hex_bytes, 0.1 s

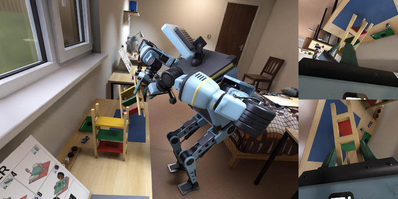R -27 377 833, -38 83 -41, -62 -56 -56, 59. L 41 333 714, -34 74 57, -86 0 -51, 0. Base. Camera 581, 4 44 90, 100 -10 0

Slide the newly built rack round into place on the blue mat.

7FB7E37FA81A79F7458DF800800800800800800FF9800800800
